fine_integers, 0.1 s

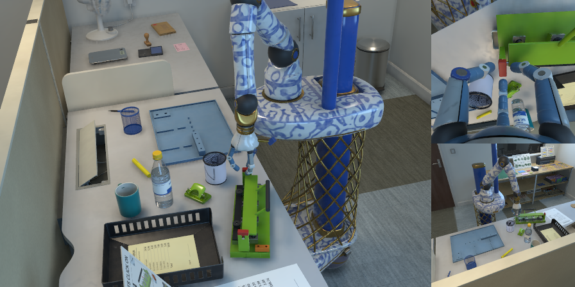R 287 255 108, 6 0 -100, 76 64 4, 32, tips 0 -25 147, 20 12 147, -20 12 146. Base. Camera 625 1606 1106, -15 -83 -54, -97 22 -6
28666,25495,10848,13036,28012,368,3197,0,-2500,14661,2038,1154,14654,-2043,1168,14644,0,0,0

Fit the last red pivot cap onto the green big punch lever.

28665,25498,10850,13034,28012,370,3513,0,-2616,14658,2197,1278,14660,-2212,1293,14649,-11,-9,0
